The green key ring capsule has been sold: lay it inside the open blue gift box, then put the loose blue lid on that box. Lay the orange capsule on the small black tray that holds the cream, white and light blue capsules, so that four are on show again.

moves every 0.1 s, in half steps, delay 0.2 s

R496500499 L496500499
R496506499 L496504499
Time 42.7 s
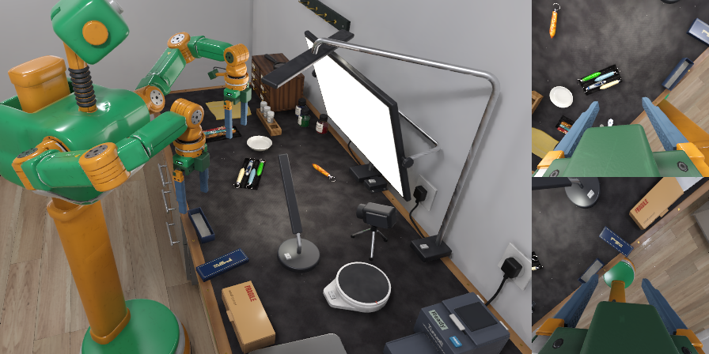C535 R462664457501600500457500410080e428613418 L481666543499600500457500410080e439613571

R498520499e501520503 L498518499e502520501
R498536499e501536503 L498536499e502538501
R498546499e502544501 L498546499e500544500
R498546499e502544501 L498546499e500542500
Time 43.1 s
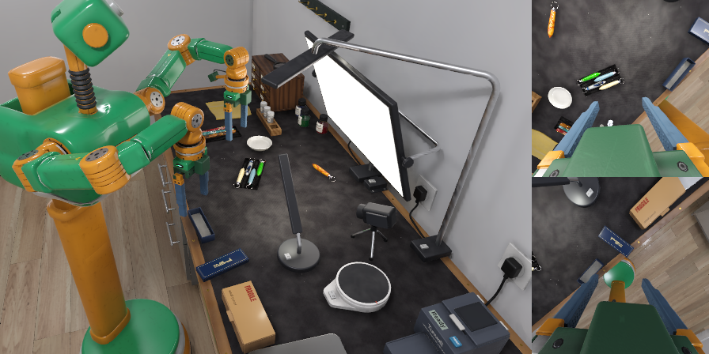C535 R462667457501600500457500410080e428615418 L481669543499600500457499410080e439614571

R496542499e500542500 L496542499e500542500
R496528499e499536502 L496528500e501540498
R496512499 L496512500
L496502499
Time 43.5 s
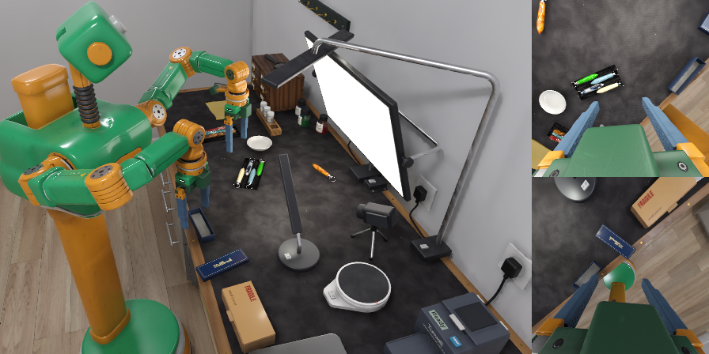C535 R462677457501600500457500410080e428625418 L481679543499600500457499410080e439624571

hold
hold
hold
R494500476500508500500 L504510508502514501487
R488500451500518500500 L511522517502530501464
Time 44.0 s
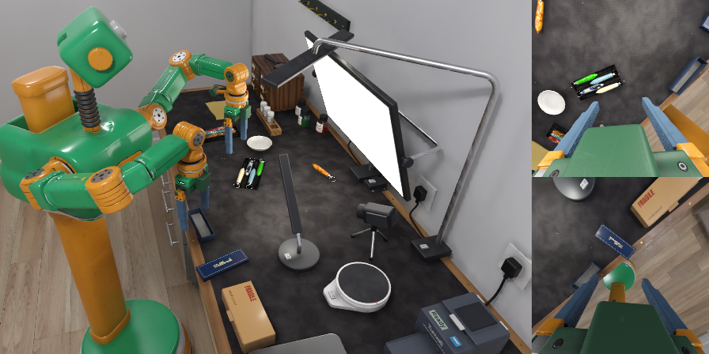C535 R462678457501600500457500410080e428627418 L481680543499600500457500410080e439627571

R484500428500526500500 L517532523503542503500
R481500412500532500500 L521540529505552504460
R480502405498534499500 L522544532506556502460
R480502405497534501500 L524544534506558500460
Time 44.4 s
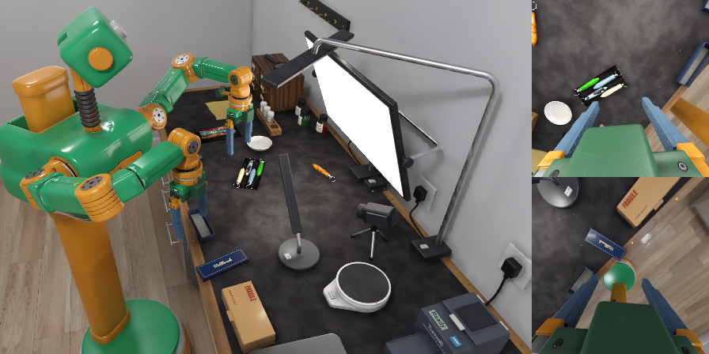C535 R460678447501600500447501415080e424628411 L483684546497600501440499420080e441630571

R479500407497534501500 L524542534508556501460
R479500407497536501500 L524542534508556501471
R480500405497536501500 L524544534509558499500
R480500405497534501500 L525542537509558499500
